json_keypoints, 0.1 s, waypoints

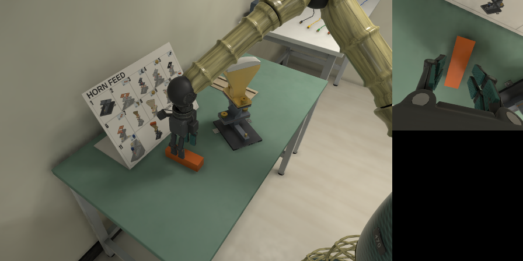R 735 -267 77, 0 0 -100, -38 -92 0, 60. Base. Camera 597 354 781, 11 -70 -70, -99 -17 1
{"arm": {"points": [735.5, -267.3, 196.9, 750.7, -230.1, 77.1, 720.2, -303.6, 76.8]}, "base": [0.0, 0.0, 0.000]}

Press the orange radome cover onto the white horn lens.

{"arm": {"points": [735.2, -267.4, 161.6, 749.7, -230.9, 41.4, 719.9, -304.8, 41.7]}}
